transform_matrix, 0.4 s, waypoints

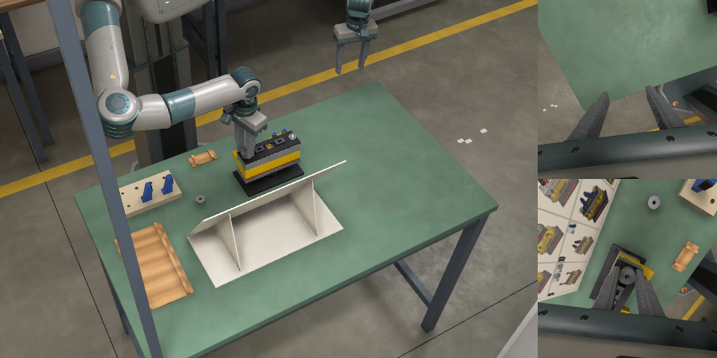R 531 -101 154, 0 0 -100, -100 -10 0, 29. L 490 374 187, 0 0 -100, -41 -91 0, 68. Base. Camera 1497 -880 1506, -48 43 -77, 65 76 2
right matrix: 0.099 -0.995 0.001 0.531 -0.995 -0.099 -0.003 -0.101 0.003 -0.001 -1.000 0.154; gripper: 0.029
left matrix: 0.914 -0.406 -0.001 0.490 -0.406 -0.914 -0.004 0.374 0.000 0.004 -1.000 0.187; gripper: 0.068
base: 0.000 0.000 0.000

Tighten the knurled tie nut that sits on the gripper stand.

right matrix: 0.103 -0.995 0.000 0.530 -0.995 -0.103 -0.004 -0.100 0.004 0.001 -1.000 0.154; gripper: 0.044
left matrix: 0.914 -0.407 -0.001 0.490 -0.407 -0.914 -0.004 0.374 0.001 0.004 -1.000 0.187
